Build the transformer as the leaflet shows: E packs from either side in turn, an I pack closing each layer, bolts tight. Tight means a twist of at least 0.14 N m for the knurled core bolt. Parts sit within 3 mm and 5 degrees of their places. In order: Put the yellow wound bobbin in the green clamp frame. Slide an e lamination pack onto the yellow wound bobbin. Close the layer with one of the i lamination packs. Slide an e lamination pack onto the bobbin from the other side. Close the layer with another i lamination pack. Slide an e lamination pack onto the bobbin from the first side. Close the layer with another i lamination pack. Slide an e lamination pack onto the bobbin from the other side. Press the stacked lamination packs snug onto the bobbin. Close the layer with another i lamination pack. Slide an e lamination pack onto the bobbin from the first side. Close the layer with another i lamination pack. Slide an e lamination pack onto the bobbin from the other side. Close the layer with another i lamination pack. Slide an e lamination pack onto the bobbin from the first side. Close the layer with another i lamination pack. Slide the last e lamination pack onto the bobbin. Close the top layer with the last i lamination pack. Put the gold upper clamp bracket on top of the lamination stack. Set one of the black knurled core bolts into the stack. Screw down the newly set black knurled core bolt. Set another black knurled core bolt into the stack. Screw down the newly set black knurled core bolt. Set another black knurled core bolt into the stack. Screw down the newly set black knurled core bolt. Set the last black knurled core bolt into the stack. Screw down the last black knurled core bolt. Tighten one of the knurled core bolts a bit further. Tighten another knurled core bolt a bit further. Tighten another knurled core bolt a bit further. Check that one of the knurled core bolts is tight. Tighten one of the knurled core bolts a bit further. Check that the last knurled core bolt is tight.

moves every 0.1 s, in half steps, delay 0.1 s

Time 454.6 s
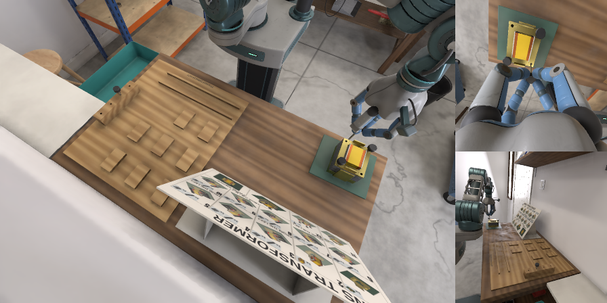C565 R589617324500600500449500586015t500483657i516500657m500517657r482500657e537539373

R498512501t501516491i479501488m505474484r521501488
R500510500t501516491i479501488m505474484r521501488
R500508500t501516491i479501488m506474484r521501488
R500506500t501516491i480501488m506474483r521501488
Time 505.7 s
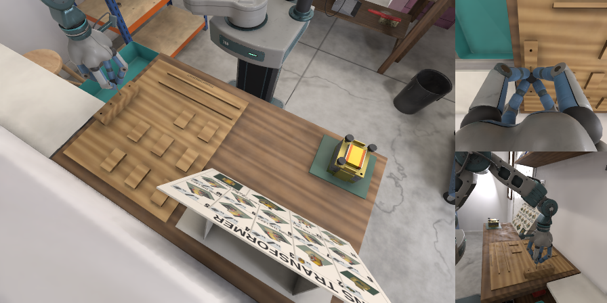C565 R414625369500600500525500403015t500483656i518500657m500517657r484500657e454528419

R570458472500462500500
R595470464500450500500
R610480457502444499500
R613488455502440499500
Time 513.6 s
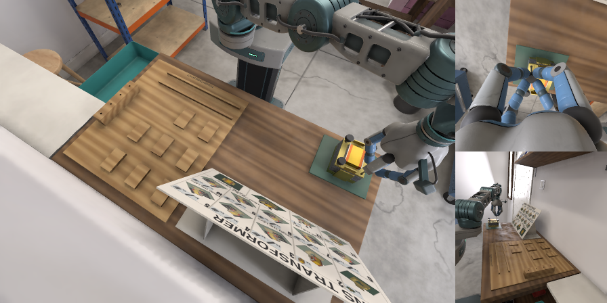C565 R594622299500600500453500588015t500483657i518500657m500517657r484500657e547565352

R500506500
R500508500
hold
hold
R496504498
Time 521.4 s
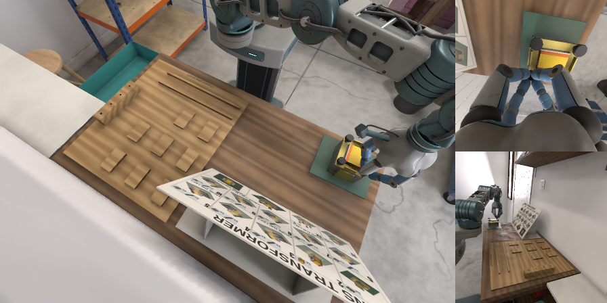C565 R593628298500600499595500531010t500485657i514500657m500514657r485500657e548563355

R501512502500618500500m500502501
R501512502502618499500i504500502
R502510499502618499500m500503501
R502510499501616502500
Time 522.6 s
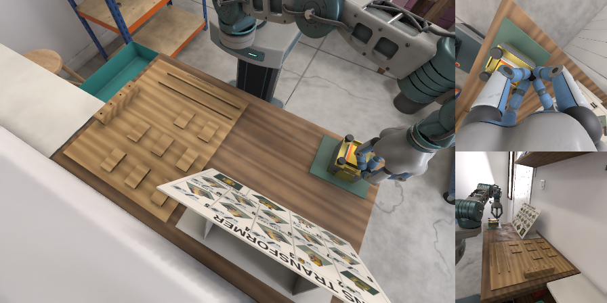C565 R593628299500600500432500427013t500485658i518500660m500517659r484500658e549560355

R502510499500618500500m500497499r502500500
R502506499500618500500i497500499
R500498500500618500500i496500499
R500492500500598500500i496500498m500496498e498494501
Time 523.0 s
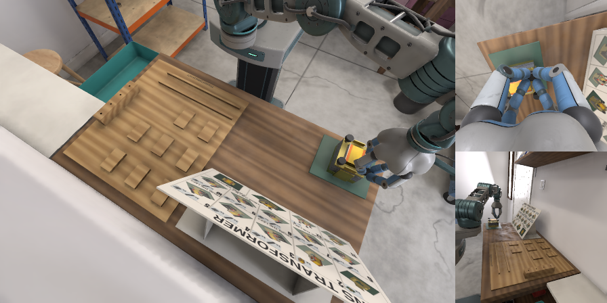C565 R593628299500600500400500506013t500485658i517500658m500517658r484500658e549559355

R500494500499554498500r502500499e497498500
hold
R500498500500502500500t500499500i501500500m500501500r500500499
Ri501500501r499500500
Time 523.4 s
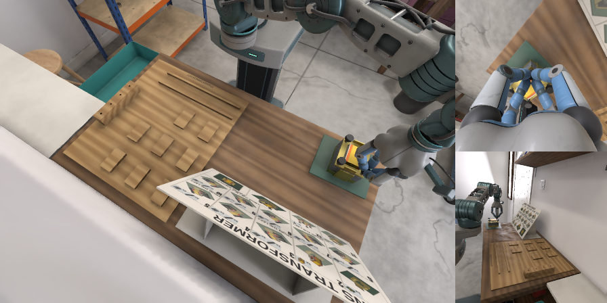C565 R593627299500600500414500550009t500486657i514500657m500514657r486500657e548558355

hold
R500500500500480500500
R500500500500436500500
R500500500500398500500
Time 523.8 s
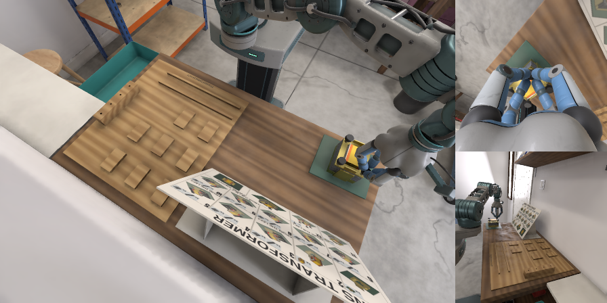C565 R593627299500600500411500545011t500485657i515500658m500515657r485500657e549558355

R500498500500384500500
R500500500500384500500e498508501
R500500500500384500500
R498500501500382500500
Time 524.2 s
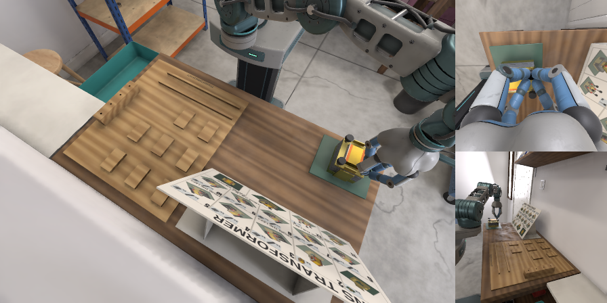C565 R594627298500600500406500467011t500485657i515500658m500515657r485500657e549558355

R500500500500382500500e499510498
R500500500500382500500
R499500498500382500500
R500500500500382500500
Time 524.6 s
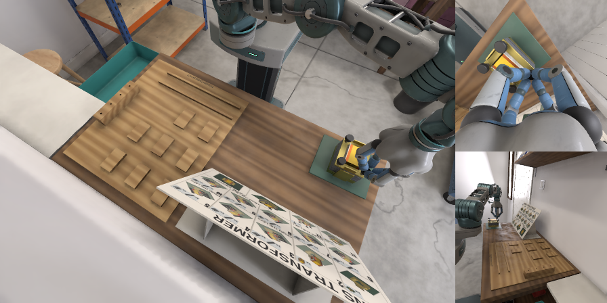C565 R593627298500600500465500406011t500485657i515500658m500515657r485500657e548560355

R501500502500384500500e498506501
R498500501500384500500
R498500501501382502500
R500500500501382502500
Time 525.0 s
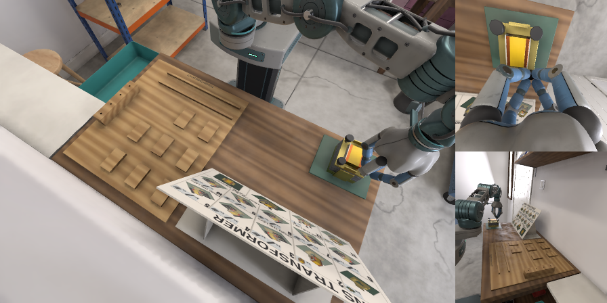C565 R593627298500600500550500413011t500485657i515500658m500515657r485500657e548560355

R501500502500382500500e500510497
R500500500500384500500
R499500498500384500500
R502500499500382500500
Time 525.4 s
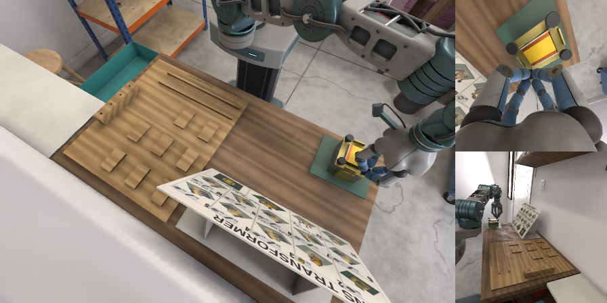C565 R593627298500600500599500484011t500485657i515500658m500515657r485500657e548562354

R500500500500382500500
R498500501500384500500
R498500501500384500500
R500500500500382500500
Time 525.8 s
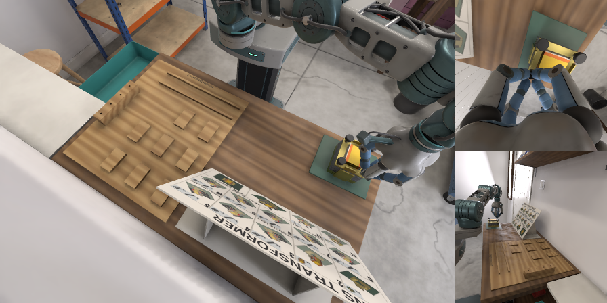C565 R593627298500600500575500566011t500485657i515500658m500515657r485500657e548562354

R500498500499382498500
R500498500499382498500
R498500501500382500500
R500504500500420500500
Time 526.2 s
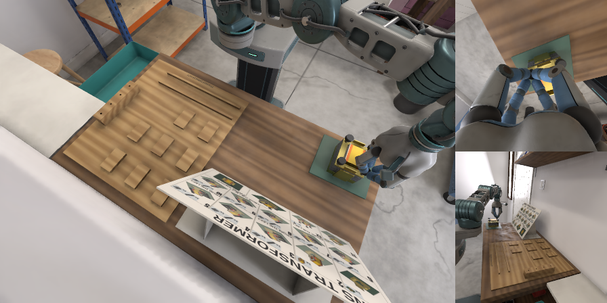C565 R593627298500600500497500600011t500485657i515500658m500515657r485500657e548563354

R500512500500510500500
R500516500500584500500
R501512502500614500500e498502501
R501510502500620500500m500501501e498506501
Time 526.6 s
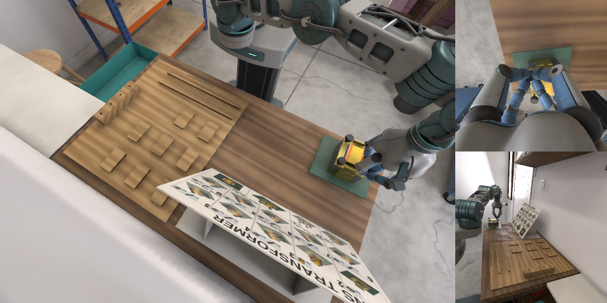C565 R593628298500600500492500600010t500485657i515500657m500514657r485500657e548563354

R501510502500620500500
R501510502500618500500
R502510499501618502500t500501500
R502510499501620502500m500502502e506506498
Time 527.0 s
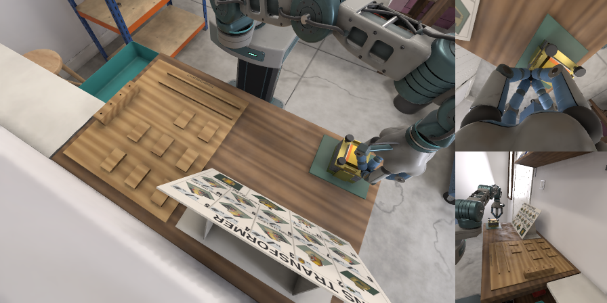C565 R593628299500600499572500570010t500485657i515500658m500514657r485500657e547562355

R502510499500620500500
R500510500500620500500
R502510499502620499500
R502510499502618499500
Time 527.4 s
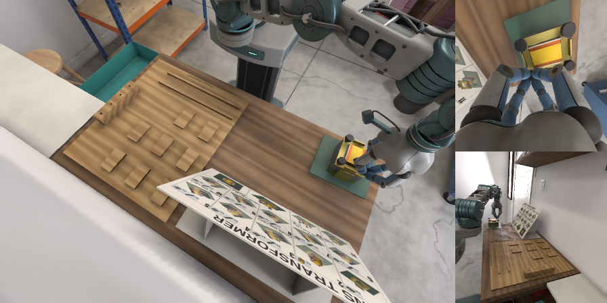C565 R593628299500600499599500488010t500485658i515500658m500514657r485500657e548562355

R500510500500618500500m500503501e503502500
R502510499500620500500
R502510499500620500500
R502510499500618500500
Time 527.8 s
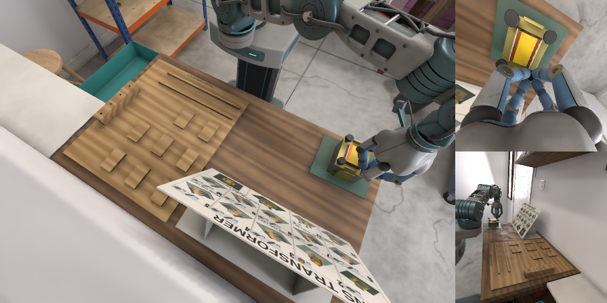C565 R593628299500600499554499416011t500485658i515500658m500515657r485500657e548561355

R502510499502618499500
R502510499502620499500t500502499m500501501e497502497
R500510500500620500500i500500499e502506499
R500510500500620500500e502502499
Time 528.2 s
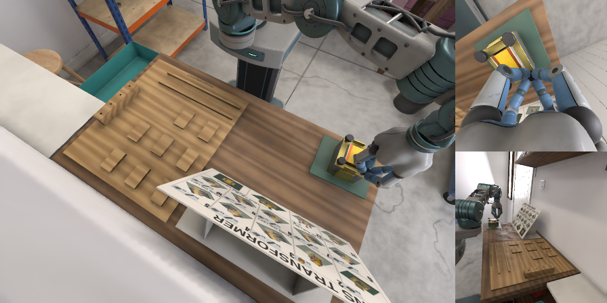C565 R593628299500600500470500405013t500485658i515500658m500516658r485500658e548560355

R502510499500618500500m500499500
R502510499500618500500i499500500
R500510500500620500500
R499506498500620500500m500498499
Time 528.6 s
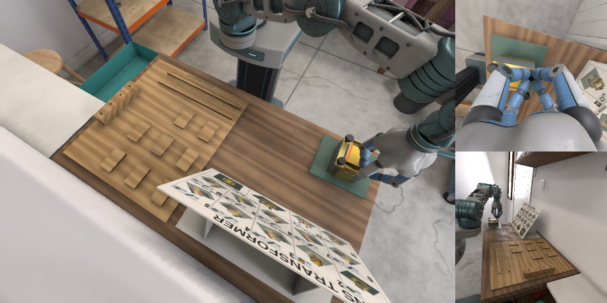C565 R593628299500600500407500462013t500485657i515500657m500517659r485500657e549559355

R499498498500618500500r501500500
R500492500500600500500m500497499e500496500
R500494500500556500500
R500498500499518498500t500499500
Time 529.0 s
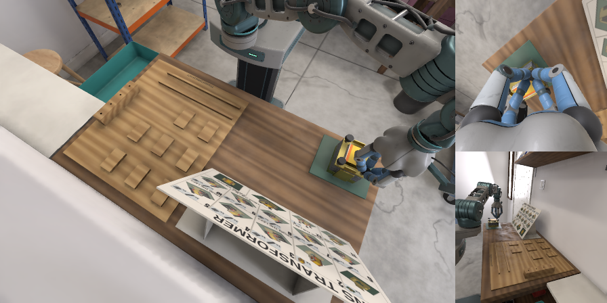C565 R593627299500600500412500547010t500486657i515500657m500515658r485500658e549558355

Rm500500499
R500498500m500501500
R500498500500480500500
R500500500500436500500
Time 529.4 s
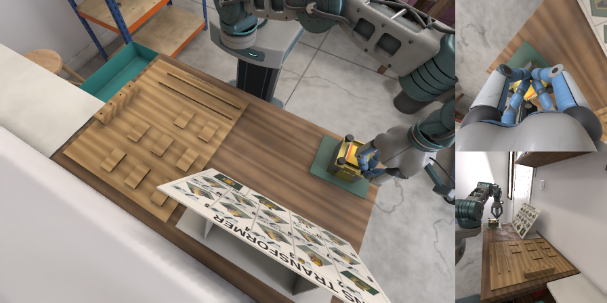C565 R593627298500600500414500550010t500485657i515500657m500514657r486500657e548557355

R500500500500400500500
R500500500500386500500e497508500
R500498500500382500500
R498500501500382500500
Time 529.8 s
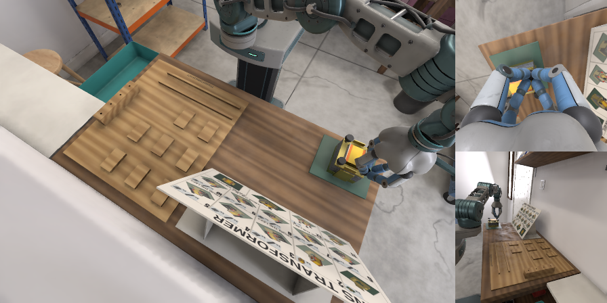C565 R594627298500600500401500489011t500485657i515500657m500515657r486500657e548558355

R500500500500382500500
R500500500500382500500e500510497
R500500500500382500500
R498500501500384500500
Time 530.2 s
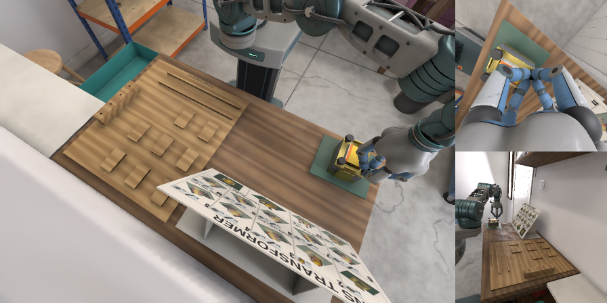C565 R594627298500600500446500416011t500485657i515500657m500515657r486500657e548559355

R500498500500384500500
R501500502500382500500
R500502500498382501500
R500500500498382501500
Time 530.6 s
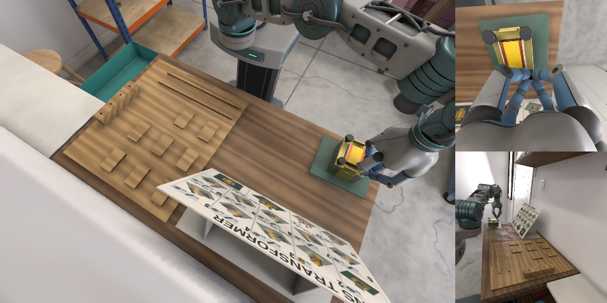C565 R594627298500600500530500405011t500485657i515500657m500515657r486500657e548561355

R500500500500384500500e500506497
R500500500501384502500
R497500500500382500500
R501498502500382500500
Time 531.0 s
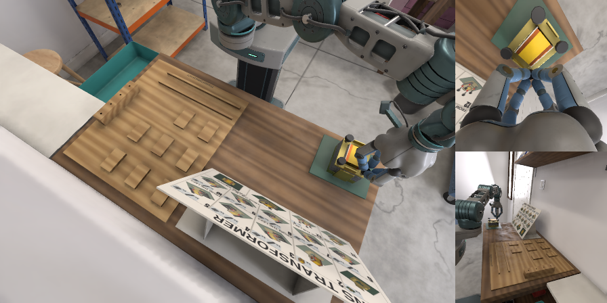C565 R593627298500600500593500462011t500485657i515500657m500515657r486500657e548562354

R500500500500384500500
R503502500500382500500
R500502500500382500500
R498498501500384500500e498502504
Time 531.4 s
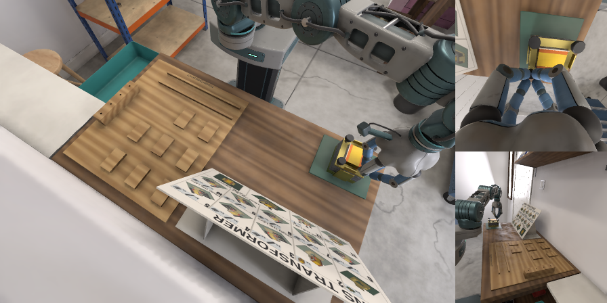C565 R594627298500600500588500548011t500485657i515500657m500515657r486500657e548563354

R498498501500384500500e499486506
R500500500499382498500
R500500500499382498500e498492501
R499500498500382500500
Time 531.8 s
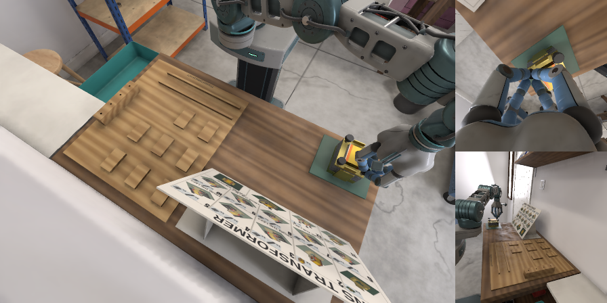C565 R594627299500600500519500598011t500485657i515500657m500515657r486500657e548562354

R501502502498420501500
R501512502498510501500
R498516501500584500500
R500512500500614500500i501500501
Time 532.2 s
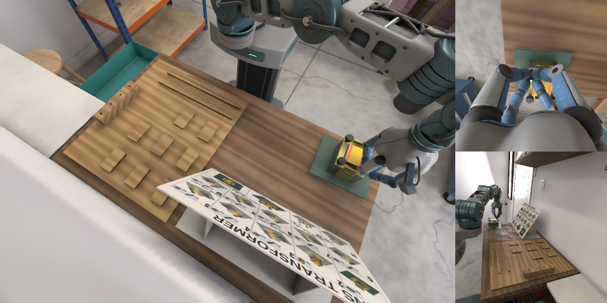C565 R594628299500600500473500596011t500485657i514500657m500515657r486500657e548563355

R501512502500620500500r499500500
R501512502500620500500
R501512502502618499500t500500501i502500502
R501512502502618499500i503500502
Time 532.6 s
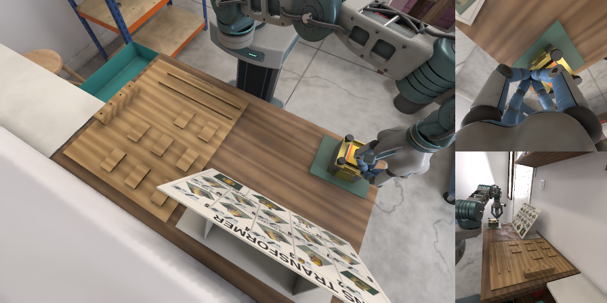C565 R593628298500600499555501583011t500485657i513500656m500515657r485500657e548562355

R501510502503620500500
R501512502501620502500i504500502e504500502
R503512500501620502500e504506499
R501512502500618500500
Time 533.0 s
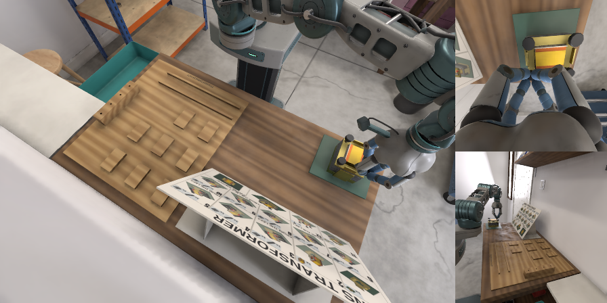C565 R593628298500600500599500510011t500485658i513500657m500515657r485500657e548560355

R503512500500618500500i505500502
R503512500502620499500i505500503
R503512500502620499500
R501512502500618500500t500501499r501500500e501498502
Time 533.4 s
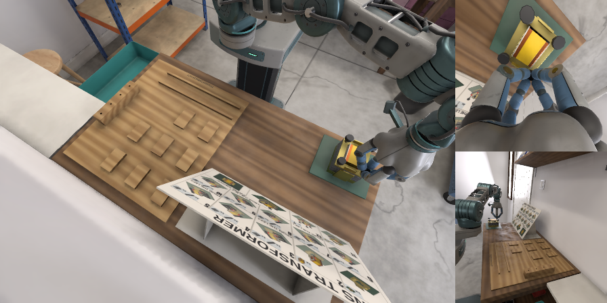C565 R593628298500600500571500430011t500485658i515500657m500515657r484500657e548559355

R501512502500618500500e503504497
R503510500502620499500
R503510500502620499500i499500499
R503510500500618500500i498500499
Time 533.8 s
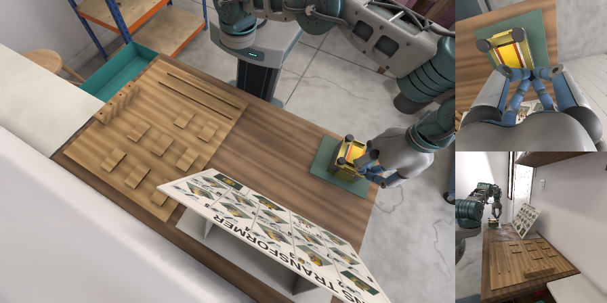C565 R593628299500600500491500400011t500485657i518500660m500515657r485500657e548558355

R503510500500618500500i497500499
R503510500500620500500i497500498m500500501e503500500
R503510500502620499500i496500498e499506496
R503510500502618499500r502500500
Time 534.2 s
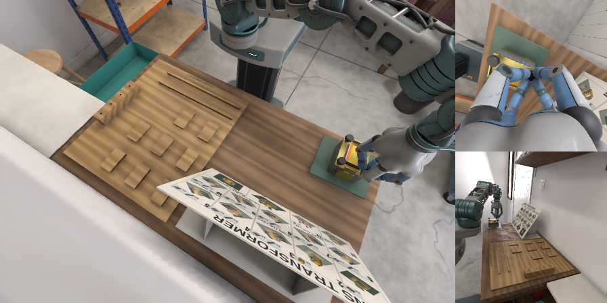C565 R593628299500600500418500443011t500485657i518500659m500515657r485500658e549556355

R501508502500618500500i496500498
R501498502500620500500
R501494502500602500500i496500498
R501494502500556500500
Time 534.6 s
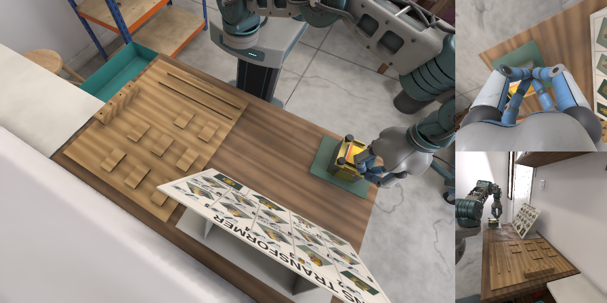C565 R593628299500600500404500527012t500485657i516500658m500516658r485500658e549555355

Ri499500500m500499499r500500499
Ri501500501r499500500
hold
R499500498500482500500
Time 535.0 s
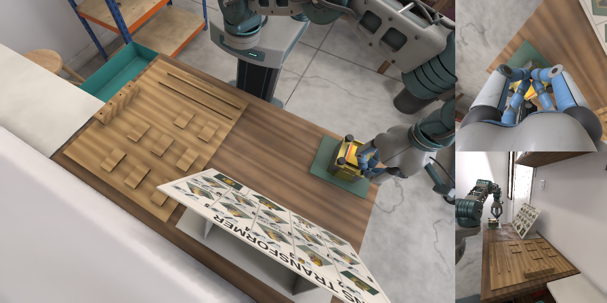C565 R594627299500600500413500550010t500485657i514500657m500515658r486500657e550554356

R499500498500436500500e497514497
R499498498500398500500
R498500501500386500500
R501500502500384500500
